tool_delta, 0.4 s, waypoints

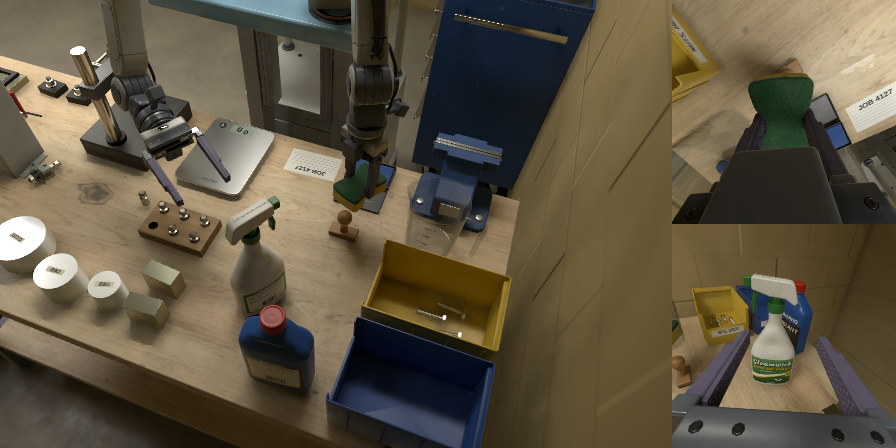R -217 663 575, 60 21 -77, -79 0 -61, 80. L 66 745 657, 0 100 0, -70 0 71, 43. Camera 891, 2 80 60, 100 -2 0

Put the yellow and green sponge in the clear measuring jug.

R500500500 L493492481500500500499
